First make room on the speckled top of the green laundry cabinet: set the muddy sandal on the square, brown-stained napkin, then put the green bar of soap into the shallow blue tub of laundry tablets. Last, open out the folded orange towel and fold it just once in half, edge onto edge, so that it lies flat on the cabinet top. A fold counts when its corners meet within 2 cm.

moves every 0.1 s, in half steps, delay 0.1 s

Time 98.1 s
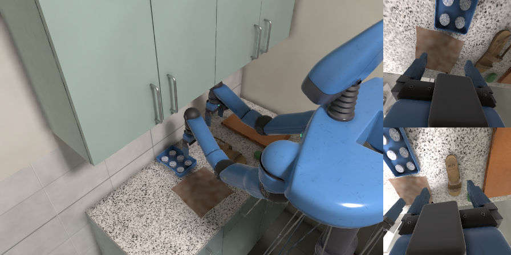C541 R524786587500600500568500574094e580752536 L494795539500600500568500574094e530756470

hold
R501506498 L500506500
R501522498e500518500 L500522500e500518500
R500538500e500536500 L501536498e500536500
R500544500e500542500 L500542500e500544500
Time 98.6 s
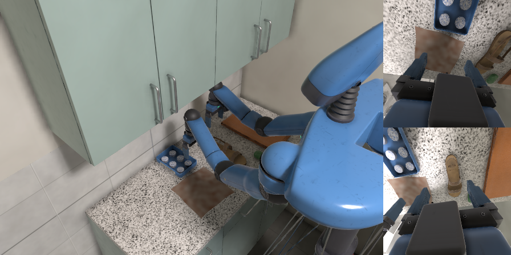C541 R524790587500600500568500574094e580754536 L494799539500600500568500574094e530757470

R499536502e499540502 L499538502e500540500
R500524500e499528502 L500526500e500528500
hold
hold
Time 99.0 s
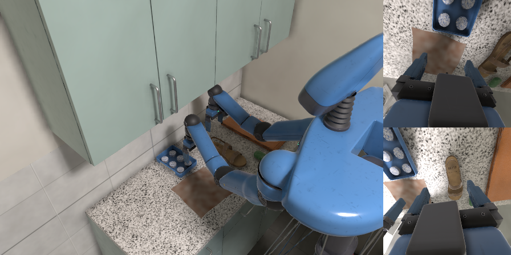C541 R524796588500600500568500574094e580762536 L494805539500600500568500574094e530766470

hold
R501504498
hold
R500502500500500500496 L498504496502502501500
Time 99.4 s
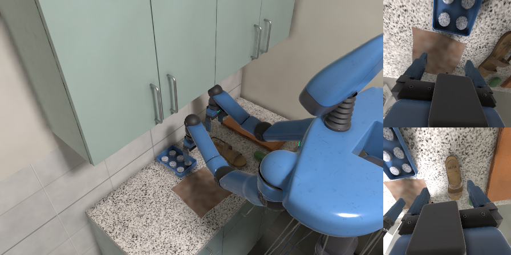C541 R524796587500600500568500574094e580762536 L494805539500600500568500574094e530766470

R500502500503500502500 L495502482504510505500
R500502500504500505500 L490502467508518510500
R501502498506500506500 L488502456510522514500
R500500500507500507500 L486502448512526515500
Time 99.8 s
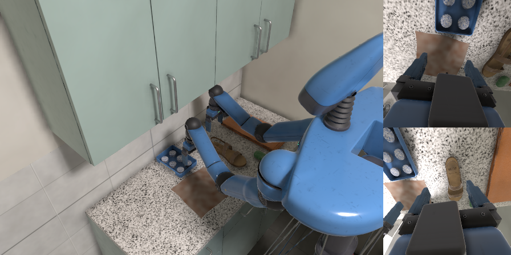C541 R524796588498600502568500574090e581763535 L493805534495600505574501567094e531771466

R500502500507500507500 L485500442511528517500
R503504499507500507500 L484502441505530518500
R506508499506500506500 L484502441502530518500
R509514497504500505500 L485502440501530517500
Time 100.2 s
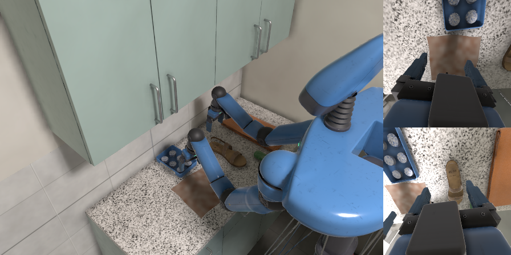C541 R524797587492599508568500574090e583767533 L489805521484598514587507549094e535782453

R515518495 L484502437497530515500
R519520493 L485502435496532514500
R520520492500498500500 L483502434496532514500
R520522492 L483502434493530514500
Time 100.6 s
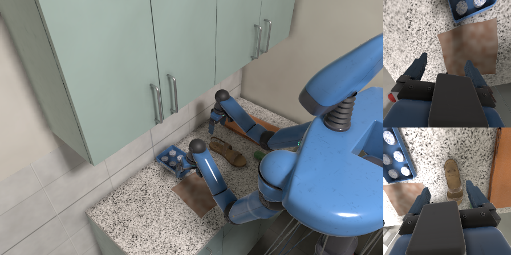C541 R528800586490599509568500574090e587772531 L486805507476596518595519526094e538790442

R520522492 L483502431491530513500
R522522493 L483502431492532512500
R522522493 L485502432491532511500
R520522492498498499500 L486502431491532511500
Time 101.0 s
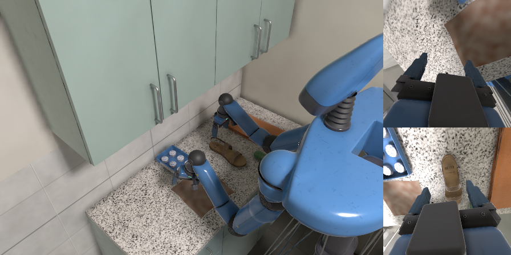C541 R532805585490599509567500574090e590777528 L482805492471594519596529501094e541794431

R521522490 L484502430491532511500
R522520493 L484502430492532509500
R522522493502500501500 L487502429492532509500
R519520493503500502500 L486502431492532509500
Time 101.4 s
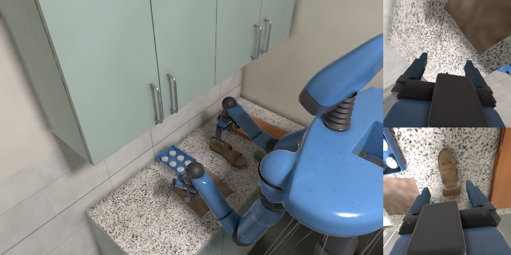C541 R537809583491599508566500575090e594780526 L478805476469593521590535475094e544797422

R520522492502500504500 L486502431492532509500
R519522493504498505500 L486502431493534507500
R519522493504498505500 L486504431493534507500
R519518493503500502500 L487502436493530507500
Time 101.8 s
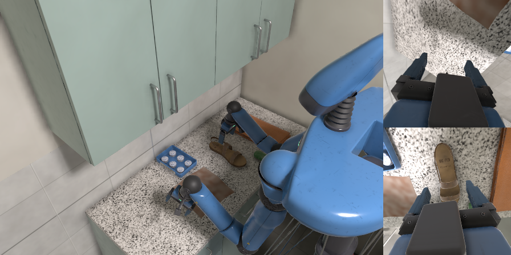C541 R541814581487599511566500575090e599785522 L475805460469592524578539451094e548799415

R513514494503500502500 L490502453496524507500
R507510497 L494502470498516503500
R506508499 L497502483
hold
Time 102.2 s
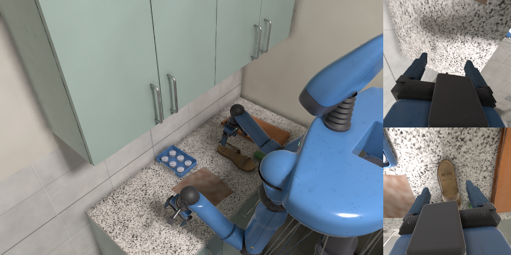C541 R544816580486598513566500575090e603788519 L473805451470592526568540438094e550800411

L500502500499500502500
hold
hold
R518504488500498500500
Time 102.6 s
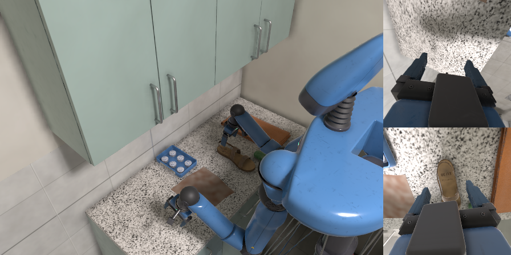C541 R544817580486598512566500575090e603788519 L473805451469592526567540438094e550800411

R537510476500496500500
R546528470500494500500
R544548474500494500500
R522570488
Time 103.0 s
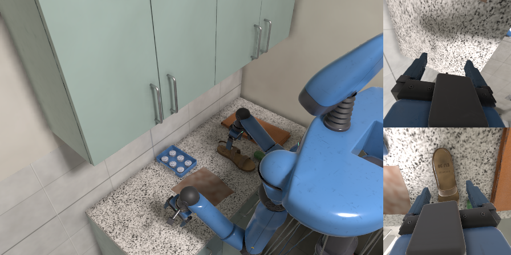C541 R551821575485598512563500578090e609792514 L473805451469592526567540438094e550800411

R497584505
R486584510
R487572508
R492550504
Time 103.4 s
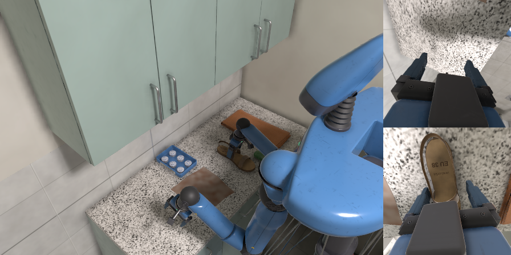C541 R551838576486598512562500578090e612794510 L473805451469592526567540438094e550800411

R496530502
R498532503
hold
hold
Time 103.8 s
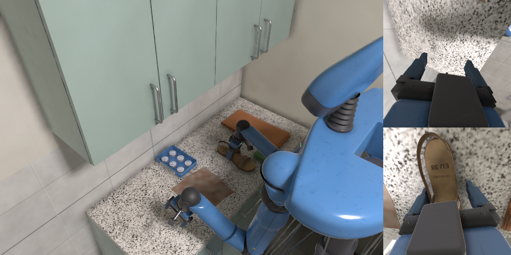C541 R551840576483598511562502578090e612794511 L474805450469591526567540438094e550800411

hold
R499512504
L501500503
R499512504506502499460
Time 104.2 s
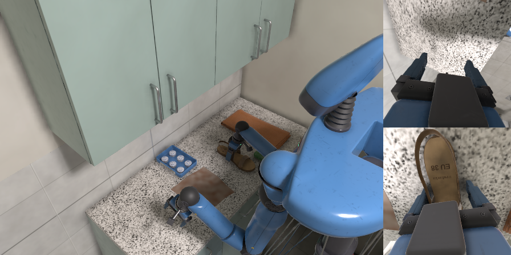C541 R550843576484598510562502579090e612794511 L473805450469592526567540438094e550800411

R498508503504502498460
R497504501504502498460
R499504502504500498460
R501504503503500499490 L499502502
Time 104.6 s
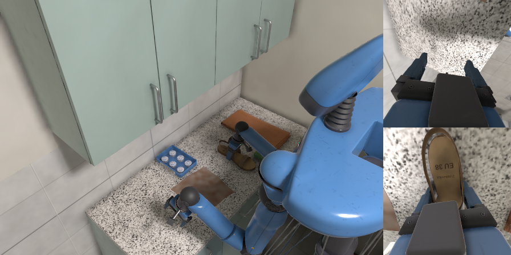C541 R550842576484598511562501578063e612794511 L473805451469592526567540438094e550800411

R502504501503500499490
R502504501501500498490
R500504500500500500460
R499504502501500498460
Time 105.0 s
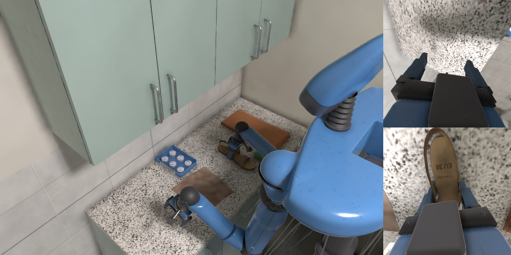C541 R550842576485598511562501578059e612794510 L473805451469592526567540438094e550800411

R501504503501500498490
R501504503500500500490
R502504501500500500490
R500504500500500500490
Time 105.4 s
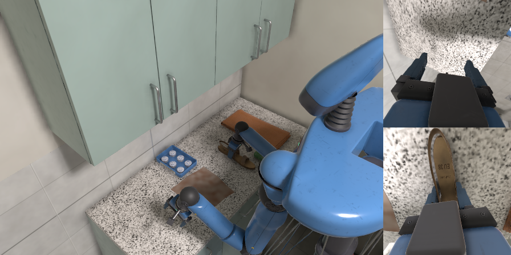C541 R550842576485598511562501578045e612794510 L473805450469592526567540438094e550800411

R502506501501500498490
R502506501501500498490
R502506501500500500490
R502506501500500500490
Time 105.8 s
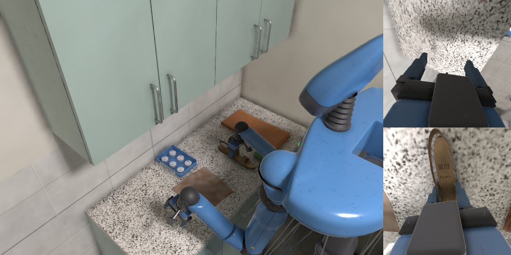C541 R550842576485598512562500578041e612794510 L473805451469592526567540438094e550800411

R502506501500500500490
R500504500500500500490
R500504500500500500490
R500504500500500500490
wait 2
R500478500
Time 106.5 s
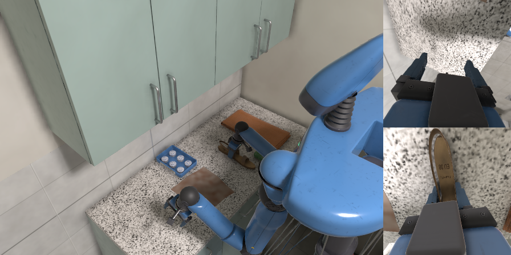C541 R550842576485598512562500578040e612794510 L473805451469592526567540438094e550800411

R496450495
R480432480500494500500
R464432457500488500500
R448456437500482500500 L501502498
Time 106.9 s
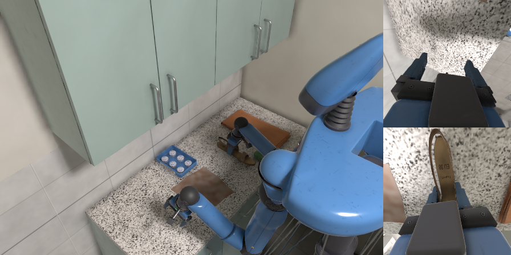C541 R547831573485598511560500580040e611794511 L473805451469592526567540438094e550800411

R437484425500478500500
R433496420500476500500
R433498420500478500500
R433500420500478500500
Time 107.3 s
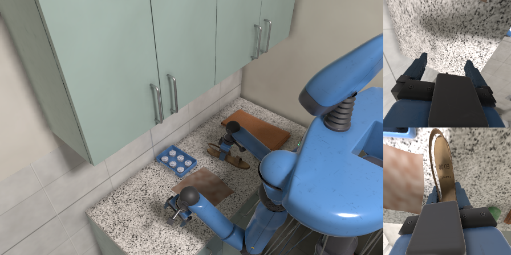C541 R533827556483598509546499589040e606793507 L473805451469592526567540438094e550800411

R433498420497476501500
R433498420497476501500
R435498421500478500500
R435498421500478500500
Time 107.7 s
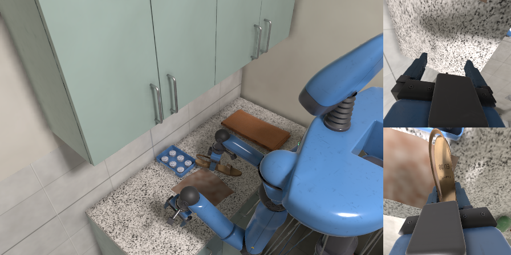C541 R518827538482598506529500596040e599792503 L473805451469592526567540438094e550800411

R435500421499478502500
R438512423499478502500
R442524431500478500500
R464536457500486500500
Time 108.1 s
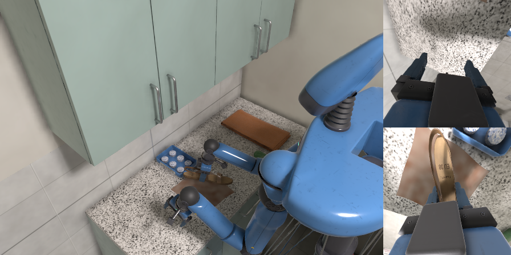C541 R504829521481598503512500599040e591788499 L473805451469592526567540438094e550800411

R487542484
R499528497
hold
hold
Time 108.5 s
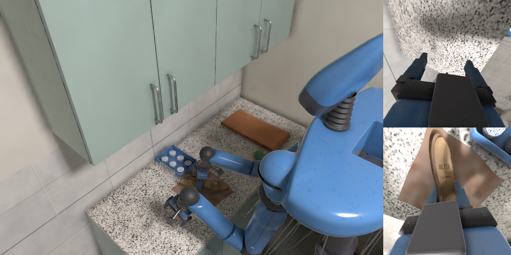C541 R500835517481598502508500600040e589787497 L473805451469592526567540438094e550800411

hold
R500518500
R498532499
R500530500
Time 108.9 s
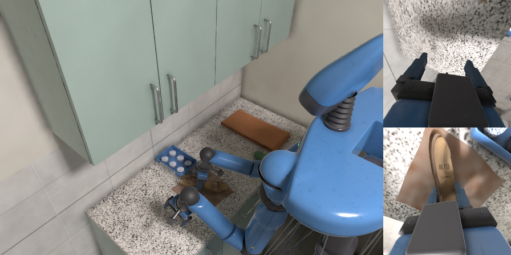C541 R500838517481598502508500600040e589787497 L473805451469592526567540438094e550800411

R503522499
R503514499
hold
hold
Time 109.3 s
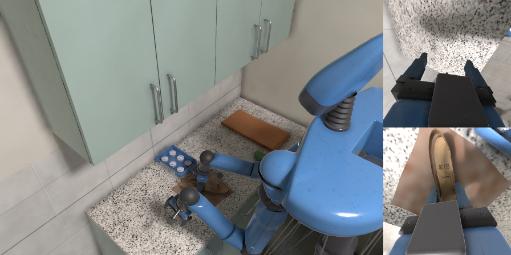C541 R500842517481598502508500600040e589787497 L473805451469592526567540438094e550800411

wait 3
R500500500500500500540
R500500500500500500540
R500500500500500500540
R500500500500500500540
R503502499500500500540
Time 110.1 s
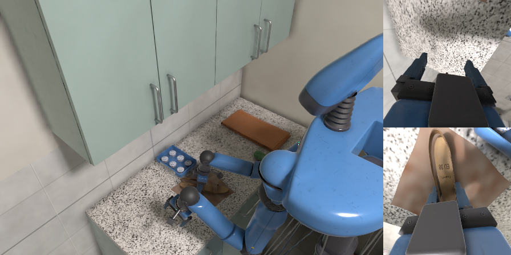C541 R500842517481598502508500600044e589787497 L473805451469592526567540438094e550800411

R503502499500500500526
hold
hold
hold
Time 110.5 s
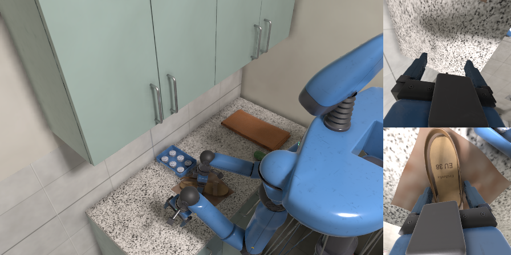C541 R500842517481598502508500600084e589787497 L473805451469592526567540438094e550800411

hold
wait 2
R506474499
R510444499
R516420498
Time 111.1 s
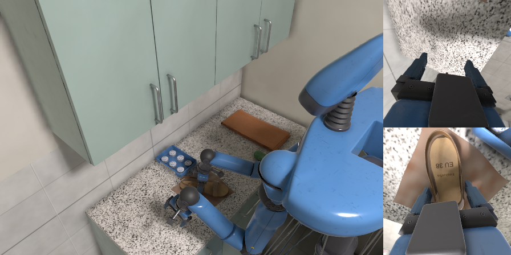C541 R501837517481598502508500600085e589788497 L473805451469592526567540438094e550800411

R520406499
R527402503
R538412511500504500500
R560444530502510504500
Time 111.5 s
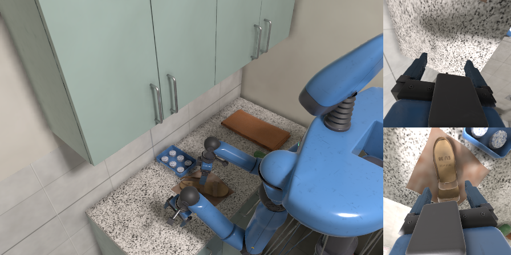C541 R506817517480598502509500600085e590788497 L473805451469592526567540438094e550800411

R579480547504516508500
R591500555503520509500
R594504557503520509500
R592506556504520508500
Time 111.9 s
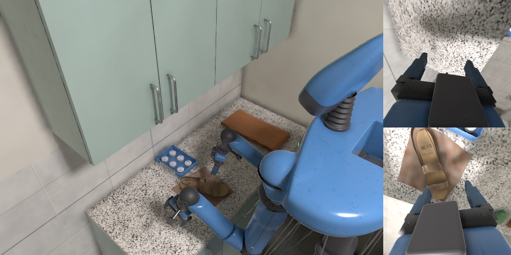C541 R524812527474596507521498598085e602793498 L473805451469592526567540438094e550800411

R590510557504520508500
R588512555504518508500
R588512555504518508500
R590512557506520509500
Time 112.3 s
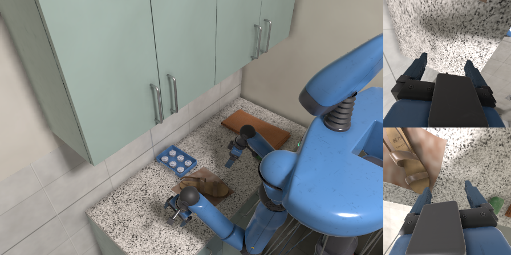C541 R544813540469594514535498594085e618798495 L473805451469592526567540438094e550800411

R591514558505520511500
R592516556503520509500
R591518555504520508500
R588518555506520509500
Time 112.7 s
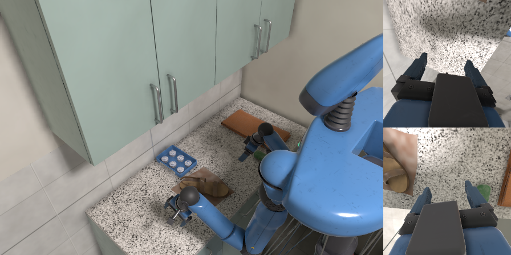C541 R564816552465591521549498587085e631800489 L473805451469592526567540438094e550800411

R588520555506520509500
R590520557506520509500
R586520554504518508500
R570518543503516507500
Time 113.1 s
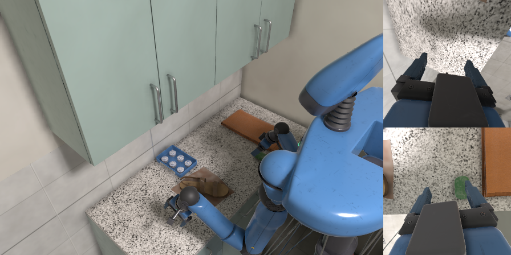C541 R584820565462587530562499579085e637800481 L473805451469592526567540438094e550800411

R547512531502512504500
R525508516
R510504507503502499500
hold
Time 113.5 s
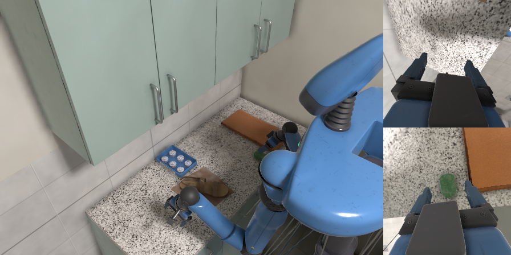C541 R593822570461586534567500575085e637800479 L473805451469592526567540438094e550800411

hold
R499522504
R497544508500502500500
R493558510
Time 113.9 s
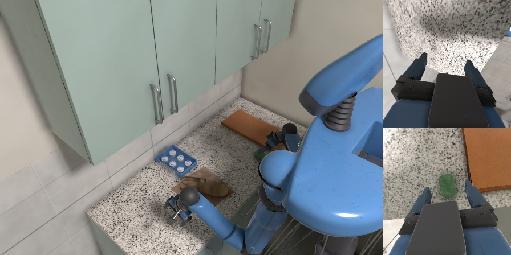C541 R593825571462586535567500574085e637800478 L473805451469592526567540438094e550800411

R492564512
R495560508
R495550504
R496534502
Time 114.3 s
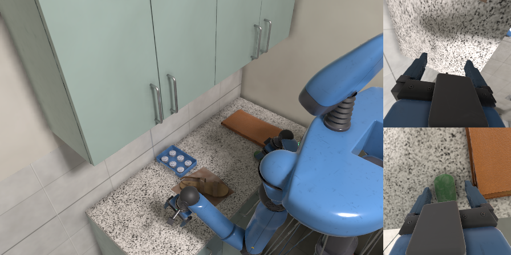C541 R591838573462586535567500574085e637800477 L473805451469592526567540438094e550800411

R500520500
hold
R500504500
hold
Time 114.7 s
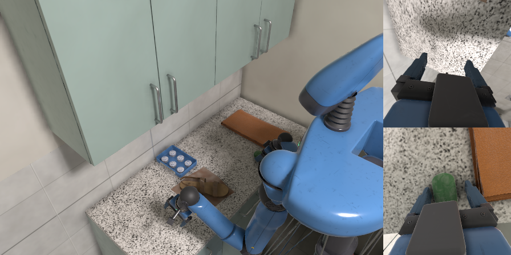C541 R591842573462586535568500574085e637800477 L473805451469592526567540438094e550800411

hold
hold
R500502500500500500460
R500502500500500500460
R500502500500500500460
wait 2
R502500501500500500460
